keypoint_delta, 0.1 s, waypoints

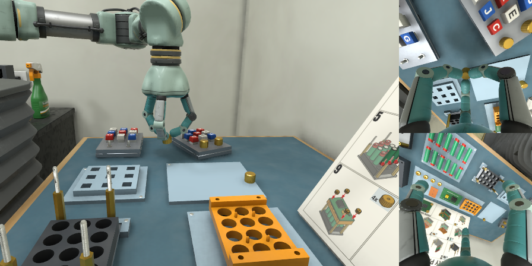R -57 -51 129, 0 100 0, -15 0 99, 142, tips 0 -82 147, 71 41 147, -71 41 147. L -64 169 531, 1 100 0, 92 -1 40, 14, tips 0 15 132, 12 -8 132, -13 -8 132. Camera 1025, 1 28 96, 100 -4 0

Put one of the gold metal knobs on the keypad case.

R500501500501499499501499499 L391502524486500495510499506t500498499i497502498m504503497
